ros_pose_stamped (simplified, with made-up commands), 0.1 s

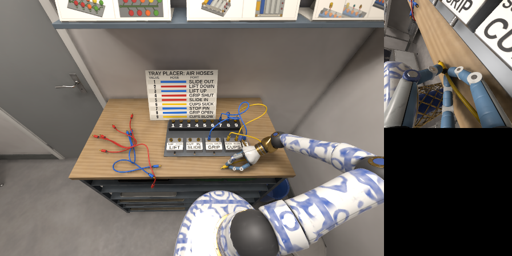R 373 -41 23, -17 77 -62, 14 -60 -79, 9, tips 0 -20 148, 8 4 147, -7 4 147. Base. Head 0 50. Camera 17 151 733, 64 0 -77, 0 -100 0
pose: {position: {x: 0.3729, y: -0.0406, z: 0.0229}, orientation: {x: -0.894, y: -0.099, z: 0.046, w: 0.434}}
gripper: {position: 0.0090}
thumb: {thumb_x: 0.0000, thumb_y: -0.0205, thumb_z: 0.1476}
index: {index_x: 0.0076, index_y: 0.0040, index_z: 0.1469}
middle: {middle_x: -0.0074, middle_y: 0.0041, middle_z: 0.1469}
base: {forward: 0.0000, left: 0.0000, turn_left: 0.000}
head: {pan: 0.000, tilt: 0.873}

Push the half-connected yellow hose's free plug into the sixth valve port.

gripper: {position: 0.0058}
thumb: {thumb_x: 0.0000, thumb_y: -0.0146, thumb_z: 0.1460}
index: {index_x: 0.0069, index_y: 0.0037, index_z: 0.1465}
middle: {middle_x: -0.0074, middle_y: 0.0038, middle_z: 0.1466}
base: {forward: 0.0000, left: -0.0001, turn_left: 0.000}
